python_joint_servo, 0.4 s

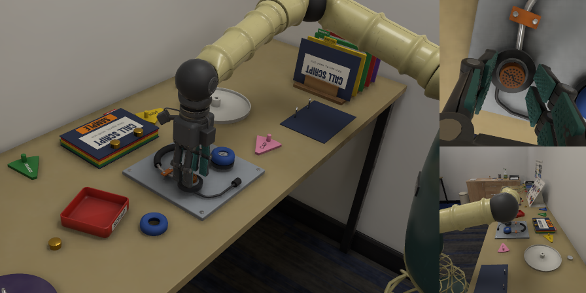R joints 103 21 78 103 101 81 -86, 678 81 58, -1 0 -100, -26 -97 0, 47. Torso joints 504. Base. Camera 325 985 761, 26 -80 -54, -93 -36 9
arm.servo_j([1.806, 0.372, 1.363, 1.792, 1.768, 1.412, -1.503])
arm.gripper.move(0.047)
torso.move(0.504)
base.move(0.000, 0.000, 0.000)

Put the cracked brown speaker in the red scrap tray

arm.servo_j([1.802, 0.372, 1.360, 1.793, 1.763, 1.407, -1.502])
